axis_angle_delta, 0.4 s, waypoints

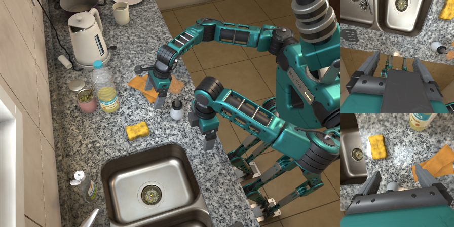R 589 -206 1011, 32 4 -95, 8 -100 -2, 94. L 497 80 1136, 0 0 -100, 0 -100 0, 94. Camera 728 509 1929, -16 -55 -82, -96 29 -1

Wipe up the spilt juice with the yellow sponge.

right position: 0.4 0.8 0.7; rotation: -0.43 -0.44 -0.78 2.6
left position: 0.0 0.0 0.0
